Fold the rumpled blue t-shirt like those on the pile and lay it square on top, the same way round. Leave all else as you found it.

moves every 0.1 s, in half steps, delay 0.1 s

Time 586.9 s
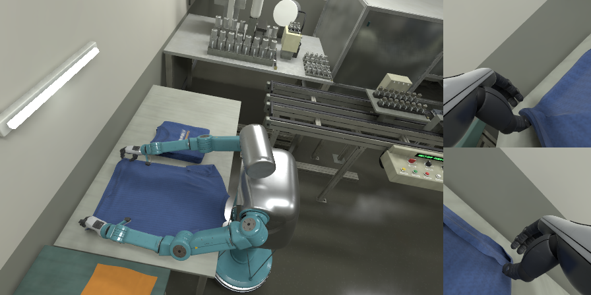C547 R392792483454588507413453513031t515524624i521569626m504570625e507749485 L377794372448584517580554473030t515476624i521431626m504431625e490757341

R501450513 L503482447498502501500
R505448509500494496500 L507478461491512501500
R513450502499488491500 L512476477485524502500
R525454495498486489500 L515468486483528503500
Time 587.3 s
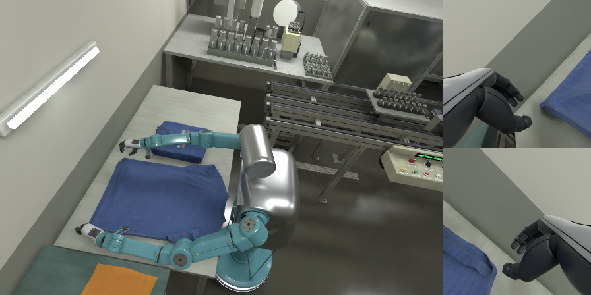C547 R394781485456590505411456509031t515524624i521569626m504570625e508745492 L378789364449584516576553463030t515476624i521431626m504431625e491757333

R534456491500486488500 L520464491483530503500
R541458490500486488500e519478552 L523464491480530502500
R543462491497486488500 L524466493480528502500
R543466491499484487500 L523470496482528501500
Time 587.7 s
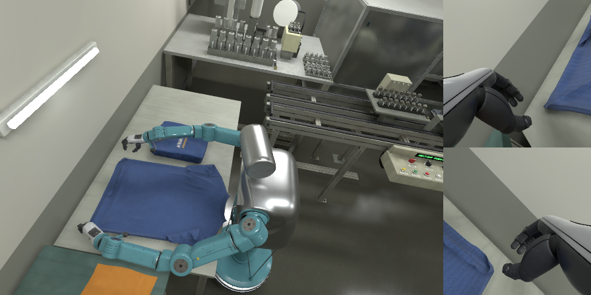C547 R402772483463593501407463500031t515524624i521569626m504570625e512741503 L383782362450585515565548441030t515476624i521431626m504431625e491754326

R541468487502484487500 L522476498484530500500
R540470485502484487500 L521478499484530500500
R541472487502486487500 L521480499482528501500
R544472483502486487500 L522480498482528501500
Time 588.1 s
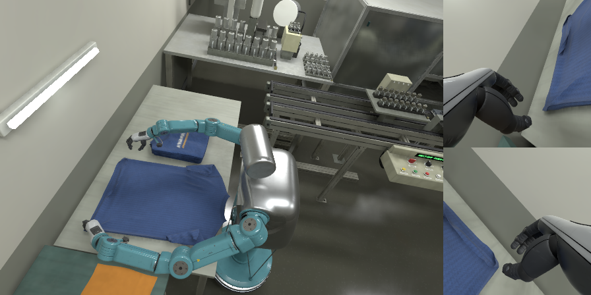C547 R411766480471596498405471489031t515524624i521569626m504570625e515738509 L388777361453587514550540423030t515476624i521431626m504431625e490750324

R544472481502486487500 L523480500481530500500
R546474480502484487500 L523482500481530500500
R548474479502484487500 L523482503481528500500
R550476478502486487500 L523484503481528500500
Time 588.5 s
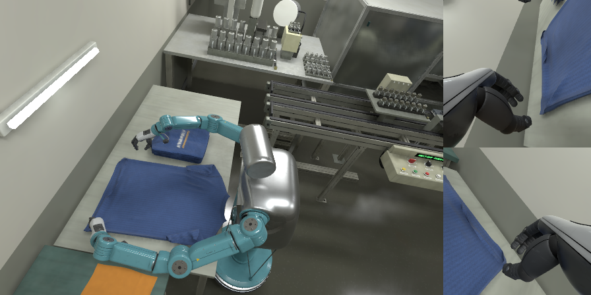C547 R421760476480598497404480478031t515524624i521569626m504570625e518735513 L393773361455589512532529410030t515476624i521431626m504431625e489745324

R552478474505486488500 L524482505484530500500
R554480473505484488500 L526486505484530500500
R555480472502484487500e508482514 L526488505482528501500
R557484471502486487500e508482514 L525488506481528500500
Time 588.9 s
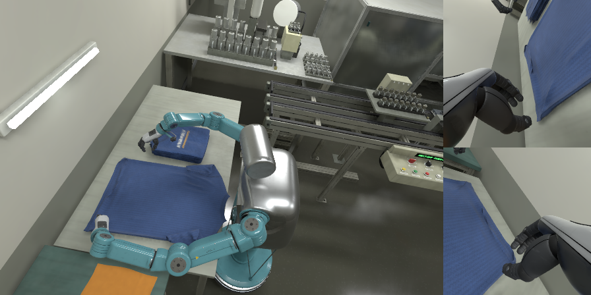C547 R433756470489599498406489467031t515524624i521569626m504570625e520732516 L398770362456589510511517402030t515476624i521431626m504431625e488741324

R557486471502486487500 L524488509481528500500
R554488470502486487500 L525490511484526500500
R549490473503488489500 L522494510486524499500
R540494477502490492500 L516496507488520500500
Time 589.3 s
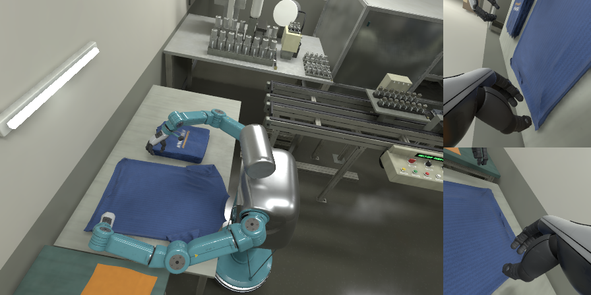C547 R445753464497600500409497458031t515524624i521569626m504570625e521730518 L403768364458590507492504400030t515476624i521431626m504431625e486738326

R529496483500492493500 L511498507491514501500
R517498493 L506500503
hold
R500500500
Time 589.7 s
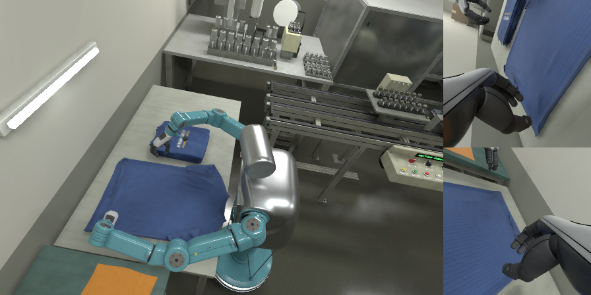C547 R449753462500600500411500455031t515524624i521569626m504570625e522730518 L405768365458591506486500401030t515476624i521431626m504431625e486737326

hold
R501502497t500498500i500502500m500502500 Lt500503500i500498500m500498500
R508504482500494500500 L501504502
R516510460500488500500 L500508504501500502500i500498500m500498500
R525514441500484500500 L498512504e501502495
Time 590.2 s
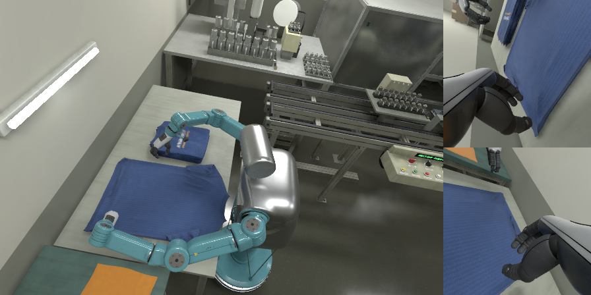C547 R451754458500600500413500451034t515522624i521571626m504572625e521730517 L405769365458590506486500401034t515478624i521429626m504429625e486738326

R530518429500480500500 L498512504499500503500e501502495
R532518425500478500500 L499512505500500504500
R534518424500478500500 L500514507
R533518422500478500500 L499516505500500504500
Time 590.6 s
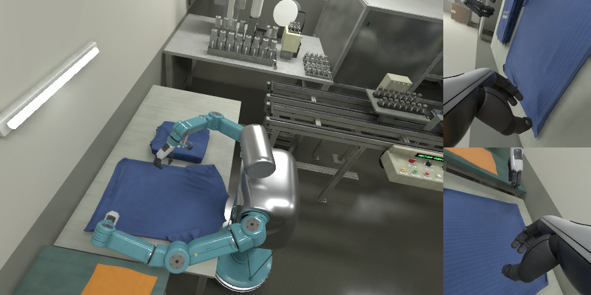C547 R458757442500600500421500439034t515522624i521571626m504572625e517733513 L404771366456589507486500401035t515478624i521428626m504428625e487739325

R531518423500478500500 L497516506
R532520425500478500500e479506468 L499516505500500504500
R532520425499480498500 L499514505
R534518424499480498500 L499514505501500502500
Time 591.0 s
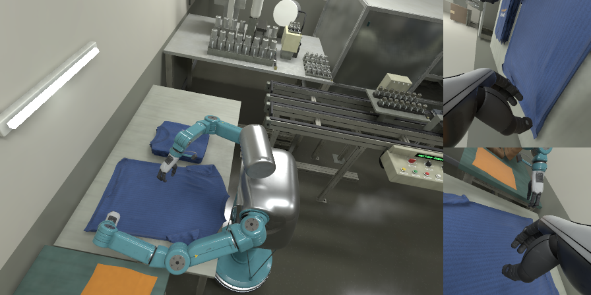C547 R464761426500600500432500427034t515522624i521571626m504572625e512735506 L404774367453588507486500401035t515479624i521428626m504428625e487742325

R533518422500478500500 L497514506502500503500
R532518425500478500500 L499514505500500504500
R532518425500478500500 L499514505
R532518425500478500500 L499514505500500504500
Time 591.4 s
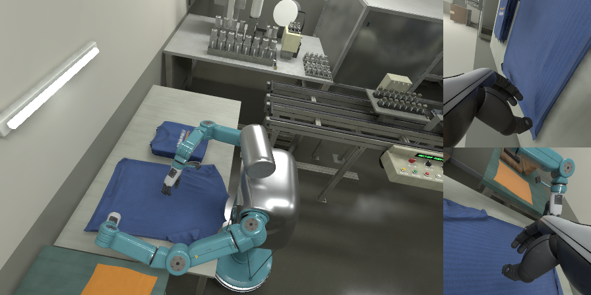C547 R472765410500600501444501417034t515522624i521571626m504572625e507737496 L403777369451587507486500401035t515479624i521428626m504428625e488744325

R533518422500478500500 L499516505
R533518422498478501500 L498514504500500504500
R534518424498478501500 L497512506
R532520425500478500500 L499514505501500502500
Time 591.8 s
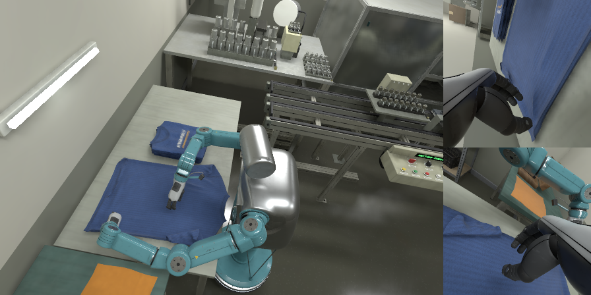C547 R479769393500600500458500409034t515522624i521571626m504572625e504739484 L403780370449586507486500401035t515479624i521428626m504428625e488746325

R532518425500478500500e490502441 L499516505502500503500
R530516429500480500500e492500444 L499514505
R526514438498482501500 L499510505499502503500
R521512453499486498500 L499510505499502503500
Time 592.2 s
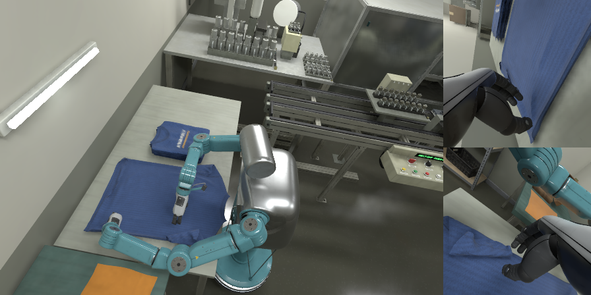C547 R485773379500600501472501404034t515522624i521571626m504572625e502740471 L403783371447585508485500401035t515479624i521428626m504428625e489748326

R515508466499490498500e498492473
R508504482e497488488 L500502500
hold
hold
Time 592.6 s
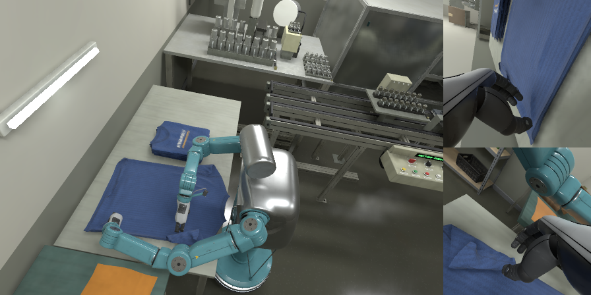C547 R487774374500600500477501403034t515522624i521571626m504572625e502739467 L402784371447584508485500401035t515479624i521428626m504428625e489748326

hold
R510508497500502500500e499492503 L499508503
R521520492500504500500e497484502 L499518503
R528528488498504501500e497484499 L499526505500498500500
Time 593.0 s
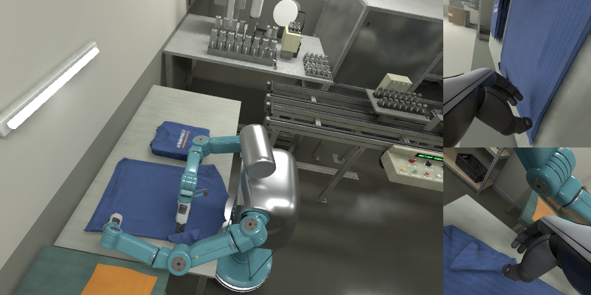C547 R489776373500600500475500403034t515522624i521571626m504572625e501737468 L402786372447584508485500401035t515479624i521428626m504428625e489749326

R533534485498506501500e500498496 L497530506
R537534485500506500500 L498530508
R537536485500506500500 L500530507
R536534486500506500500 L499528505
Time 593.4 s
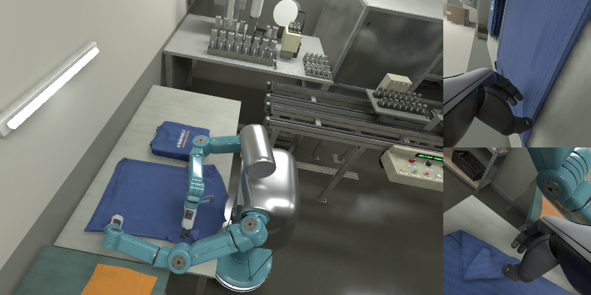C547 R496783370500600500471500404034t515522624i521571626m504572625e502739466 L402792373447584508486500401035t515479624i521428626m504428625e489751329

R532530488500504500500 L499526505
R524522490500504500500 L499520505
R517516493 L498514504
L498508501499500503500
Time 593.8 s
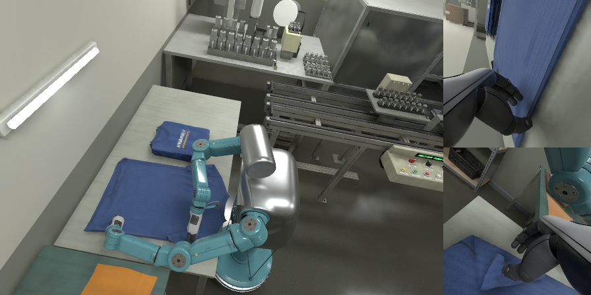C547 R502788368500600500468500405034t515522624i521571626m504572625e503742463 L401797374447584508486500401035t515479624i521428626m504428625e489752331

R503504498
hold
R500500500
Rt500504500i500496500m500497500
R500506500t500506500i500494500m500495500
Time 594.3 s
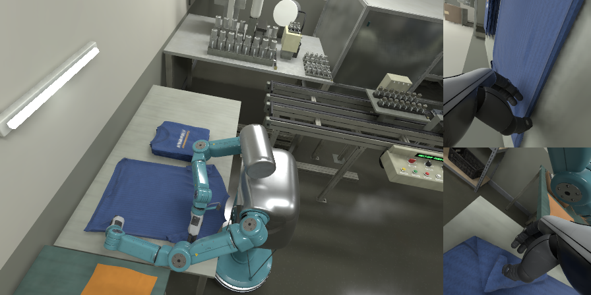C547 R502789368500600500468500405034t515522624i521571626m504572625e503743463 L401797374446584508486500401035t515479624i521428626m504428625e490753331

R500514500t500505500m500495500 L500502500
R503522501t501507499i500495499m500497499 L501506502
R503526501t500501500i500499500m500498500 L501506502
R503526501 L501506502
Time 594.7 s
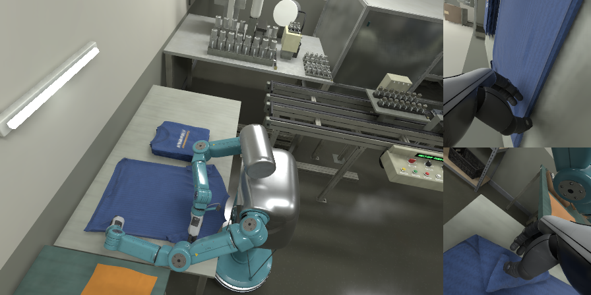C547 R502792368500600500468500405021t515529624i521565625m504566625e503745463 L401798374446584508486500401035t515479624i521428626m504428625e490753331

R500524500e507526500
R500518500e510530501 L500504500
R500514500e509526499 L500504500
hold
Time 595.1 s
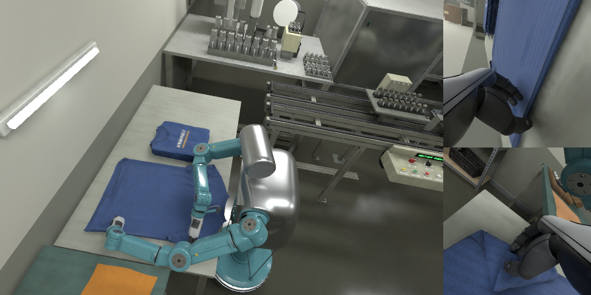C547 R502796367500600500469500405022t515528624i521565626m504566625e505750463 L401798374446584508486500401035t515479624i521428626m504428625e490753331

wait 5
L500502500
hold
hold
Li501499500
hold
L500504500
hold
Li500499500
hold
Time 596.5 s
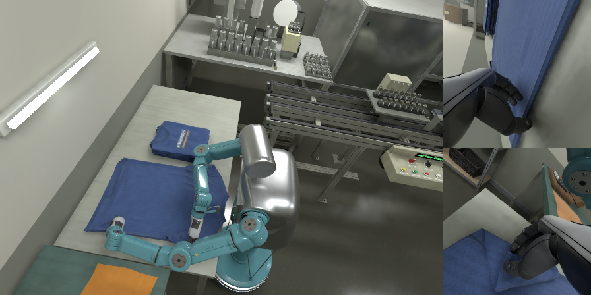C547 R503797368500600500468500405022t515528624i521565626m504566625e505751463 L402799375445583508486500401035t515478624i521428625m504428625e490754331

hold
Lt500495500i500504500m500505500
L500502500
Lt500495500m500505500
Lt500495500i500504500m500505500
Lt500496500i500504500m500505500
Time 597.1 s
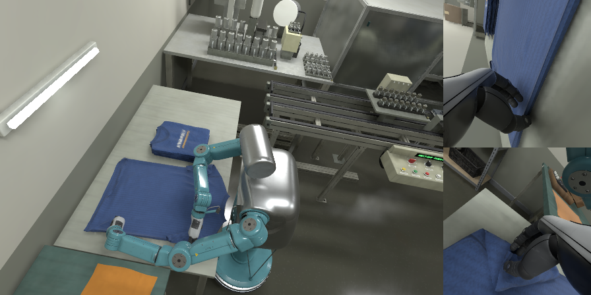C547 R503797368500600500468500405022t515528624i521565626m504566625e505751463 L402799375446583508486500401026t515473624i521432625m504434625e490754331

Lt500496500i500504500m500505500
Lt500496500i500504500m500505500
Lt500496500i501504500m500505500
Lt500495500i501504500m500505500
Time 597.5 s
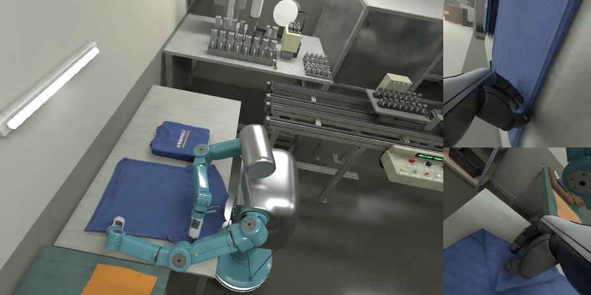C547 R503797368500600500468500405022t515528624i521565626m504566625e505751463 L402799375446584508486500401015t515468625i521436625m504440625e490754331

Lt500495500i500505500m500505500
L499504498t500495500i500505500m500505500
Lt500495500i500505500m500505500
Lt500495500i500506500m500505500
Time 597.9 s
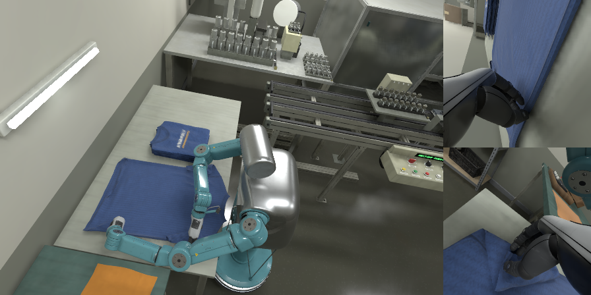C547 R503797368500600500468500405022t515528624i521565626m504566625e505751463 L402799375445583508486500401005t515463625i521441626m504446626e490754331

Lt500495500i500506500m500506500
Lt500494500i500507500m500505500
L501502497t500494500i500507499
Lt500494499i500508498
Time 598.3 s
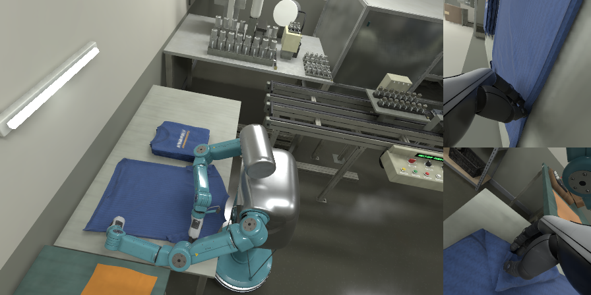C547 R503797368500600500468500405022t515528624i521565626m504566625e505751463 L402798375445583508486500401000t515459625i521446627m504452626e490754331

L499504498t501488495i499510496m500505497
Lt502476490i498517493m501509495
Lt504468485i498521490m501512493
Lm501511494
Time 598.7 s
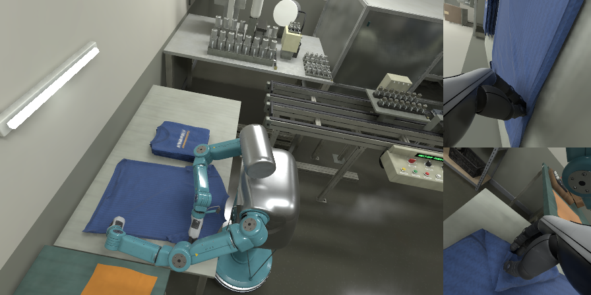C547 R503797368500600500468500405022t515528624i521565626m504566625e505751463 L402798375445583508486500401000t514455625i524452625m504453626e490754331

hold
hold
Lt505472487
hold
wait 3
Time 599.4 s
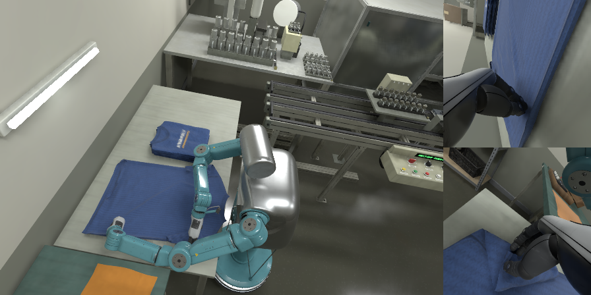C547 R503797368500600500468500405022t515528624i521565626m504566625e505751463 L402799375446584508486500401000t514453624i521451625m505452626e490754331

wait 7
Rt500505500i500494500m500495500
hold
Ri500493500m500494500
Rt500505500i500493500m500494500
Ri500493500m500494500
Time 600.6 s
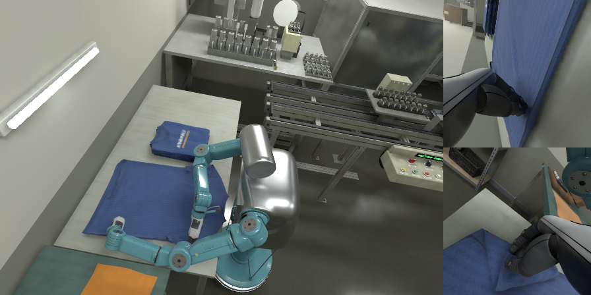C547 R503797368500600500468500405010t515533624i521558626m504559626e505751463 L402799375446584508486500401000t514453624i521451625m505452626e490754331

Rt500504500i500493500m500494500
Rt500505500i500493499m500494500
Rt500505500i500493498m500494500
Rt500505500m500494500
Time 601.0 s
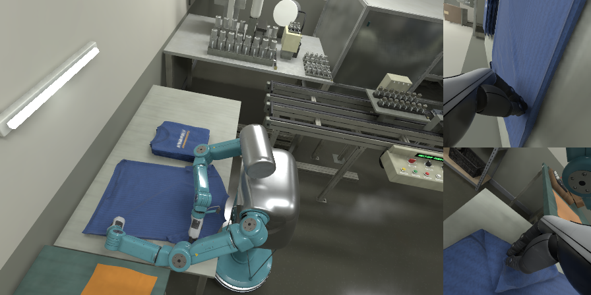C547 R503797368500600500468500405000t515539625i521550625m504552626e505751463 L402799375446584508486500401000t514453624i521451625m505452626e490754331

Rt500506500m500495499
Rt500507499
Rt500508499
Rt501508497i499497499m501496498
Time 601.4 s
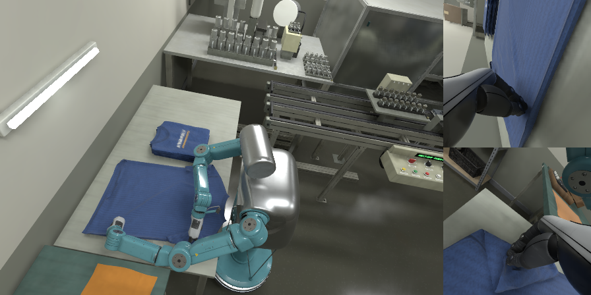C547 R503797368500600500468500405000t515540626i522550625m503549626e505751463 L402799375446584508486500401000t514453624i521451625m505452626e490754331

Rt502519493i498489496m501492496
Rt503528487i497482492m502488494
Rt503530485i498480490m501488493
hold
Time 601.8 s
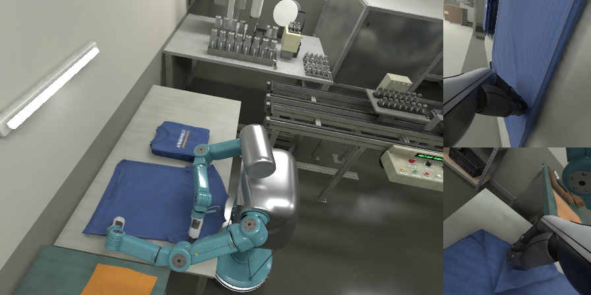C547 R503797368500600500468500405000t514545624i522550625m503544624e505751463 L402799375446584508486500401000t514453624i521451625m505452626e490754331

Ri497480490m502494496
hold
Rt503526487
hold
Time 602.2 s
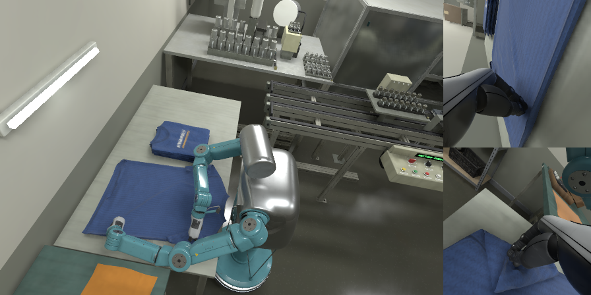C547 R503797368500600500468500405000t514547623i521551626m504543623e505751463 L402799375446584508486500401000t514453624i521451625m505452626e490754331

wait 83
R500494500 L499492498500494493500t505474488i497518491m500511494
R500486500 L501480497502488487500t503488495i499504498m499502497
R500480500 L501472497503484482500t502511500i501489500m500488499
R502478499 L501472495504480479500t502527501i500481501m501477500
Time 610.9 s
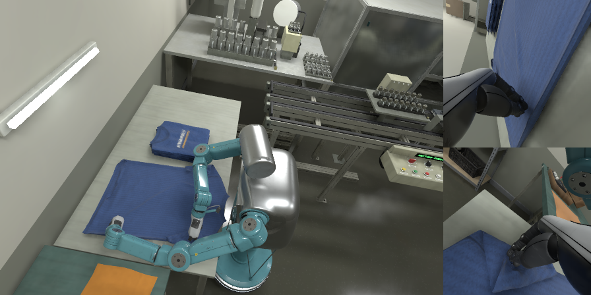C547 R503795368500600500468500405000t514547623i521551626m504543623e505749463 L402796374452588505493502400000t513452623i522448626m503449625e489751331

R501480497 L501482495503478477500t502525501i501480500m500481501
R499484498 L501492495503478477500t501519500i499484500m500487500
R498486501 L502498496503478477500m501493500
R501488502 L501500497503478477500
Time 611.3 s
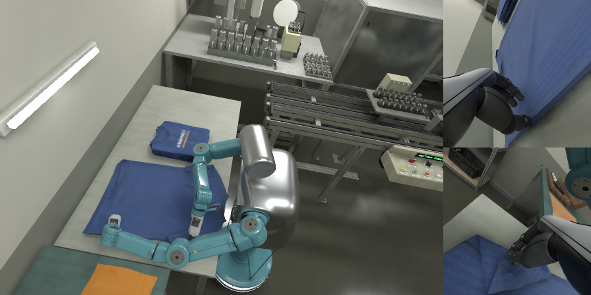C547 R502791367500600500468500405000t514547623i521551626m504543623e504748463 L403793373467594500510504401035t515478624i522427625m504429625e487748333

R501488502t501496501i500499499m501508502 L502500496505480476500m500498500
R498490501 L501500495505480476500
R497492502i500498499 L501500495503478477500
R498492504t502510496i499489496m500501501 L501500495503478477500
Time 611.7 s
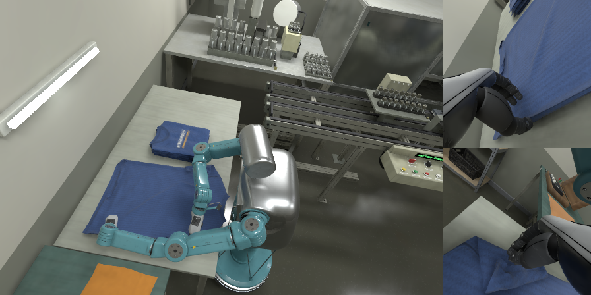C547 R502789368500600500468500405000t515546623i522554626m505546623e504746463 L404794371484599499526504403038t515479624i521426625m504427626e485743338

R499494503t501506497i499491497m499502501 L502502496501480478500
R499496503t500499500i499495499m499504502 L505502497500484481500e490454546
Rt500498500i499496499 L506502499500490488500
R498500501t500498500i499496499
